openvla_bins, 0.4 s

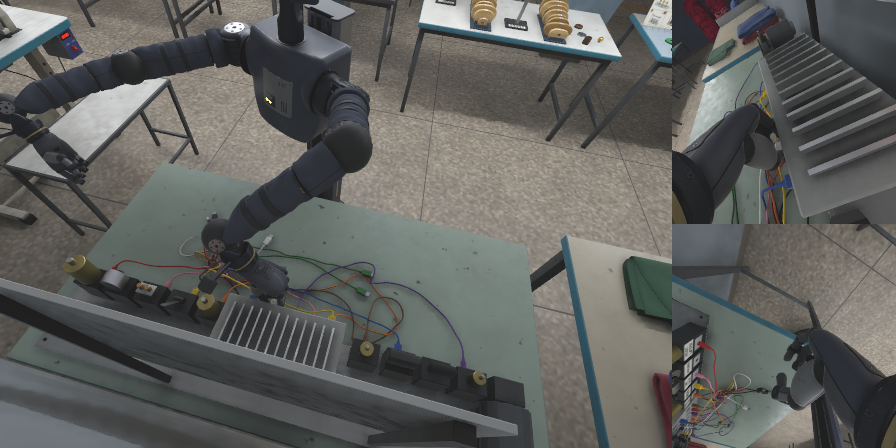R -716 -129 904, 83 56 8, -36 41 84, 10, tips 18 29 107, 18 65 108, 6 43 74, -10 41 66, -22 40 59. L -156 198 763, -10 73 68, -98 -21 8, 1, tips 7 -37 124, 15 -61 126, 7 -45 63, -10 -43 56, -22 -42 51. Base. Camera 862, 5 -57 -82

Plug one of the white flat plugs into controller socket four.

128 128 128 128 128 128 28 128 128 128 128 128 128 128 128 128 128 128 128 128 128 128 127 129 127 122 127 129 0 128 128 128 128 128 128 128 128 128 128 128 128 128 128 128 128 128 128
